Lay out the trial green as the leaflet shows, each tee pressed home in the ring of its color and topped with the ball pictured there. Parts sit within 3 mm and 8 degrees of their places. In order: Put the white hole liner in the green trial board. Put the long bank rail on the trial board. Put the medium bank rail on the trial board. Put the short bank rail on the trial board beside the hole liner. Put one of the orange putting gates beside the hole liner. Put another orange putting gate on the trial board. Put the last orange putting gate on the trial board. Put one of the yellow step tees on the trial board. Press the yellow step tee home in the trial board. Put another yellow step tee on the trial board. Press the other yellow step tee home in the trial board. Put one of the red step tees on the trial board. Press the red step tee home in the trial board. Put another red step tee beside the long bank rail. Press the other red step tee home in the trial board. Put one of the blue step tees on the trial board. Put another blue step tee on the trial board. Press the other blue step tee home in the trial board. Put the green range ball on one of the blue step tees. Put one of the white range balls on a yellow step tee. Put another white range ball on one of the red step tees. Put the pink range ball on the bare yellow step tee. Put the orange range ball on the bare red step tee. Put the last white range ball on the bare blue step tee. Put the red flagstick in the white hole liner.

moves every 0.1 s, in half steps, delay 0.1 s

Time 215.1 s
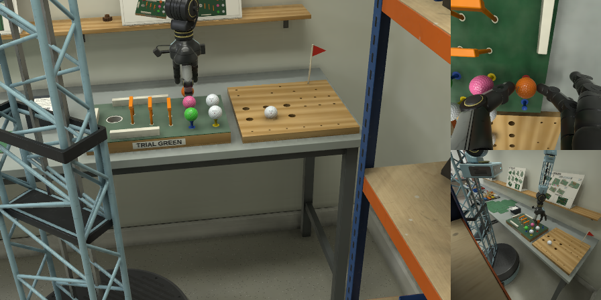C529 R462686689500600500488500599046t500464676i530596675m500534678r470597675e464501691

Rt500496500i500517491m500504500r500517490
R500498500i500516490m500501500r500515490
R500490500i500514490r500512492
R502478500i500511491r500509493
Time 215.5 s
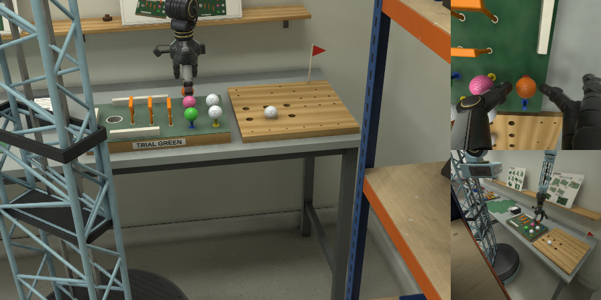C529 R462686689500600500488500599054t500461676i530615665m500538678r470615664e464501691

R512462494r500507494
R528450489i500503497
R557452480i500502498
R581462470
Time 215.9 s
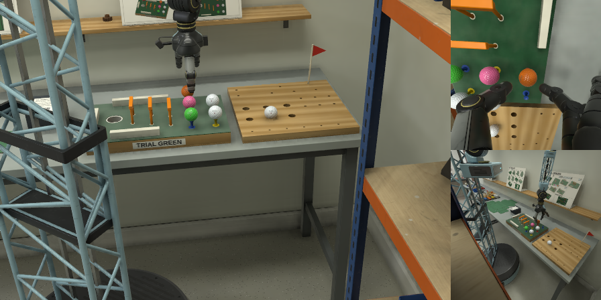C529 R466678687501600500488500599054t500461676i530624658m500538678r470624657e465494688

R595476467
R601486467
R599494465
R599496467
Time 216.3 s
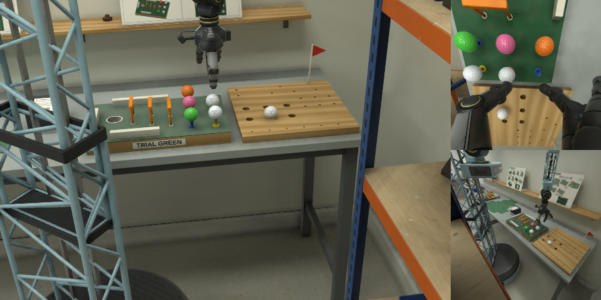C529 R488673680500600500488500599054t500461676i530624657m500538678r470624657e483488674

R601498467
R603502467
R601506465
R599512467
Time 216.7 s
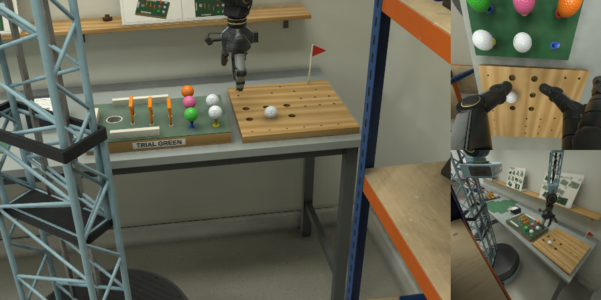C529 R509673673500600500488500599054t500461676i530624657m500538678r470624657e496490660

R597524469e552530445
R591536471
R567548478
R544552485
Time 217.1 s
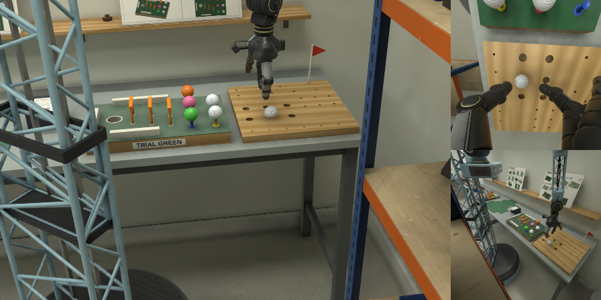C529 R527680667500600500488500599054t500461676i530624657m500538678r470624657e507499649

R518544493
R506530498
R500514500
hold
